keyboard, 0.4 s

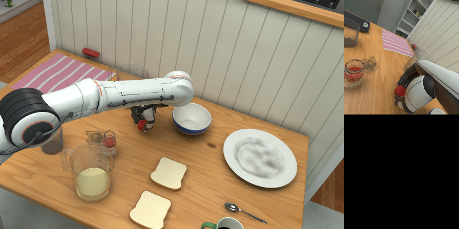R 4 825 817, 0 100 0, -54 0 84, 32, tips 22 40 176, 30 93 178, 6 93 178, -18 88 173, -40 91 155. Camera 873, 9 68 73, 99 -14 0

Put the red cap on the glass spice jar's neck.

> a30 r55 s29 q16 x16 thumb 0 5 -1 index 0 -3 -1 middle 0 -1 0
